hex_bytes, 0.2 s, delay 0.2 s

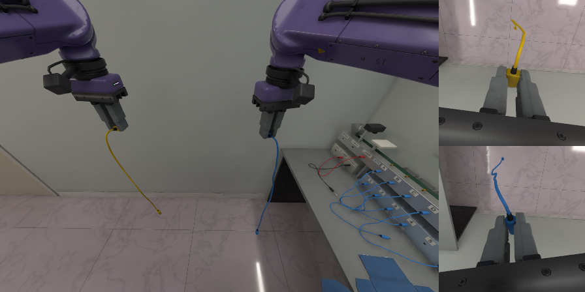R 127 206 324, -1 100 3, -97 0 -24, 13. L -272 196 342, 0 100 3, -99 -1 11, 17. Base. Head 0 38. Camera 787, 0 62 79, 100 0 0

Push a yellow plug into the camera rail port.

800800800800800800FF4800800800800800800FF3836800800800800
